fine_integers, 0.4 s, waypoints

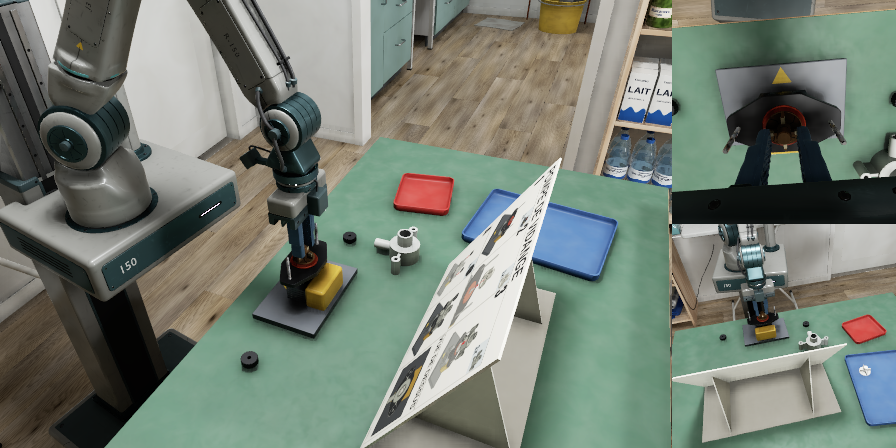R 426 104 118, 0 0 -100, -16 99 0, 23. Camera 891 -442 674, -48 66 -59, 83 56 -4
42552,10357,11795,-2483,31302,18,2309

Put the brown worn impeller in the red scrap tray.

42474,10488,12188,-2484,31302,18,0
